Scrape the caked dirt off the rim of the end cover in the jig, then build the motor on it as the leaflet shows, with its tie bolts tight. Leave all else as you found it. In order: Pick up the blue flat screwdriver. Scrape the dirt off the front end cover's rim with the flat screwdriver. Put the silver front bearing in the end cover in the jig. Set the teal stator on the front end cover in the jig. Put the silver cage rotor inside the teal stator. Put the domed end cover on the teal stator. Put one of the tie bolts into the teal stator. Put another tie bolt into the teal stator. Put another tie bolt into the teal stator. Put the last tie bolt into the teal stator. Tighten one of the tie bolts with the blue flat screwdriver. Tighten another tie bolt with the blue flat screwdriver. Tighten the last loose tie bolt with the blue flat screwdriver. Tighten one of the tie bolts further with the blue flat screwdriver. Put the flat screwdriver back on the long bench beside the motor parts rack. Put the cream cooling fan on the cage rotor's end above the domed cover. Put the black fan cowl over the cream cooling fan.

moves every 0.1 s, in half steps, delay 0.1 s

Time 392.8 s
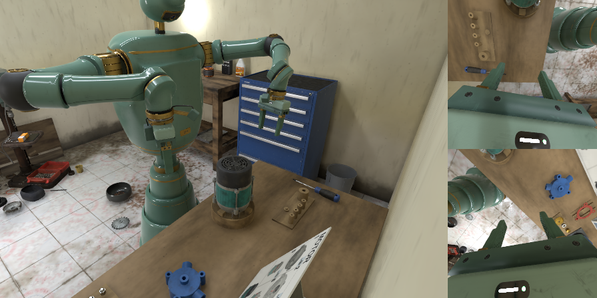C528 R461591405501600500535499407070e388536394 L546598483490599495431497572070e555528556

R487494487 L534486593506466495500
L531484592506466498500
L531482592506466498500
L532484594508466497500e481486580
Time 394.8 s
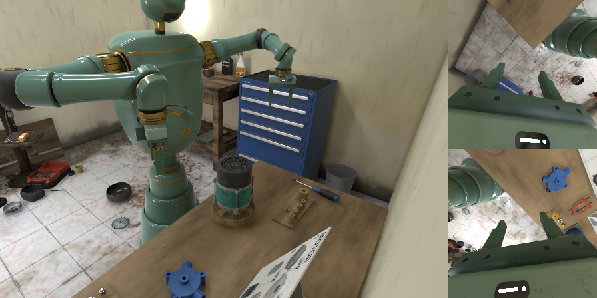C528 R457589401498600499537499407070e386536395 L563590534500600501401500513070e546526602

hold
hold
hold
hold
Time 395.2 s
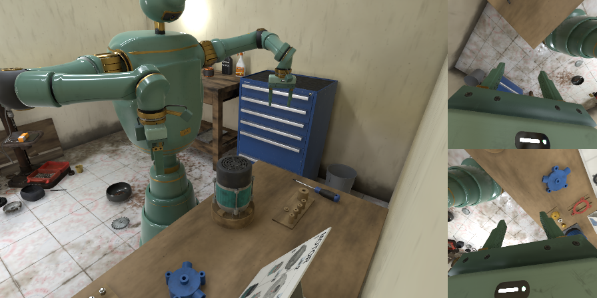C528 R457589401498600499537499407070e386536395 L563590534500600501401500513070e546526602

done
